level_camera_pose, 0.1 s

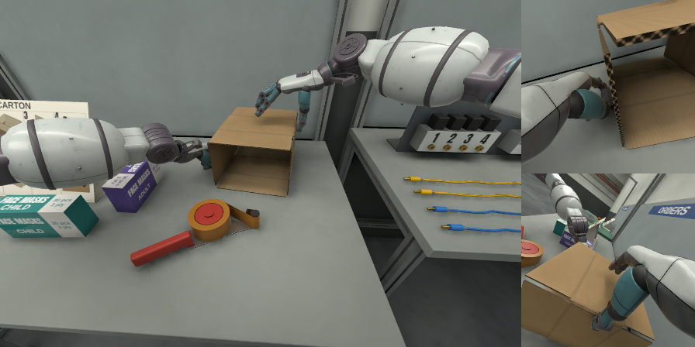R 63 263 623, -31 95 6, -93 -31 19, 119, tips 23 -10 152, 30 130 154, 6 130 154. L -161 460 588, 38 93 1, -6 4 -100, 0, tips 44 -96 117, 40 -136 149, 7 -50 80. Base. Head 0 38. Camera 464, 0 62 79, 100 0 0
R516566406469595506407469519119t500500500i500500500m500500500 L460615397538593501494504400000t500500500i500500500m500500500 B500500500 E500500

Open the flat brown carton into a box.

R518566406469595506407469519118t500501499 L462615397537593501494504400000t500500499 B501507500 E501500
